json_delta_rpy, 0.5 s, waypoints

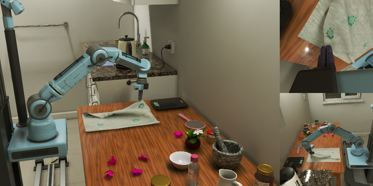R 640 144 95, -14 -20 -97, -53 -81 24, 1. Base. Camera 241 -1554 739, 22 92 -33, 97 -23 -1

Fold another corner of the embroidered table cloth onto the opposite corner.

{"arm": {"position": {"x": 43.2, "y": 34.3, "z": -44.3}, "rotation": {"roll": -7.6, "pitch": 3.9, "yaw": -9.3}, "grip": 0.00}, "base": {"forward": 0.0, "left": -0.1, "turn_left": 0.0}}
